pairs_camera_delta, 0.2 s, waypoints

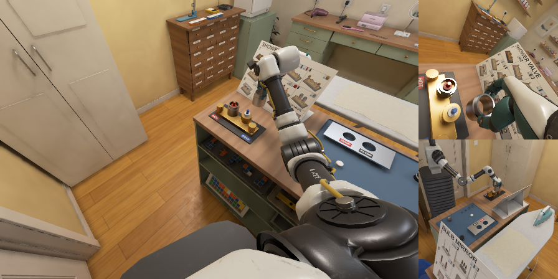R 236 -211 763, 0 63 77, 7 -77 63, 45, tips 15 14 124, 24 75 126, 7 73 125, -10 43 56, -22 41 51. Base. Head -25 50. Camera 643, 0 -63 -77

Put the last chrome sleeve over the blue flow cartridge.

position x=-18 y=+6 z=-4 rotation rx=+0.2 ry=+0.0 rz=+0.0 grip=-15 thumb thumb_x=+1 thumb_y=+17 thumb_z=-3 index index_x=-1 index_y=-8 index_z=-1 middle middle_x=+0 middle_y=-10 middle_z=-3 ring ring_x=+0 ring_y=+0 ring_z=+0 little little_x=+0 little_y=+0 little_z=+0 | head pan=+0.9 tilt=-0.2
